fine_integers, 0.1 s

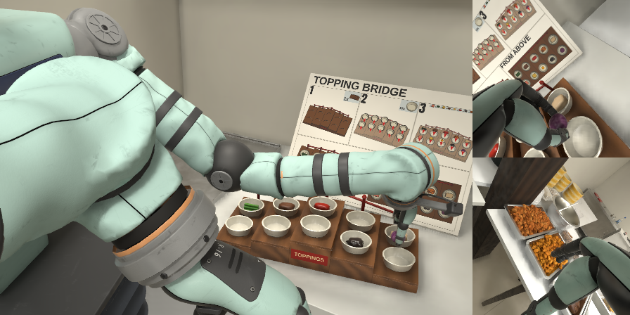R 390 -211 284, 0 0 -100, 100 0 0, 81, tips 13 -10 103, 18 89 104, 3 89 105. L 585 298 76, 0 0 -100, -16 -99 0, 12, tips 13 -21 104, 13 -56 105, 5 -37 60. Base. Camera 420 -430 557, -18 89 -43, 98 19 0
38984,-21096,28385,-22190,-22193,57,8060,1260,-1027,10332,1784,8899,10428,338,8948,10526,58505,29845,7609,-31285,2542,-60,1201,1257,-2142,10412,1266,-5550,10503,524,-3655,5956,0,0,0

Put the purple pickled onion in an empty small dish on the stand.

38980,-21094,28388,-22193,-22196,67,8060,1260,-1027,10332,1784,8899,10428,338,8948,10526,58546,29199,7521,-31283,2544,-61,0,1265,-2434,10354,1290,-5263,10437,518,-3652,5942,0,1,0
